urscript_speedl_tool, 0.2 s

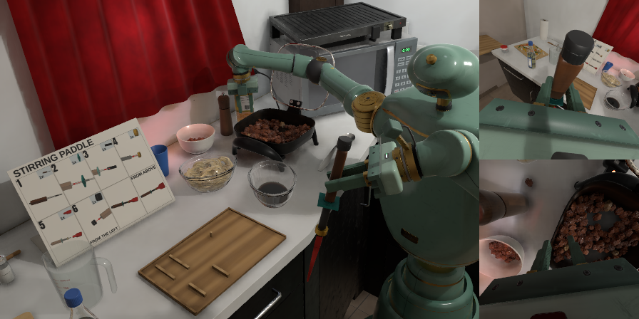R -36 754 1645, 5 100 1, 100 -5 -7, 32. L 136 499 739, -91 35 23, 26 2 97, 26. Base. Camera 1801, -4 51 86, 100 8 0

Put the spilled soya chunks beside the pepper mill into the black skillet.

speedl(in_tool([0.098, -0.032, -0.011, 0.30, -0.02, 0.65]), a=5) # right
rq_move(180) # right
speedl(in_tool([0.000, 0.000, 0.000, 0.00, 0.00, 0.00]), a=5) # left
rq_move(255) # left
set_base([0.000, 0.000, 0.00])
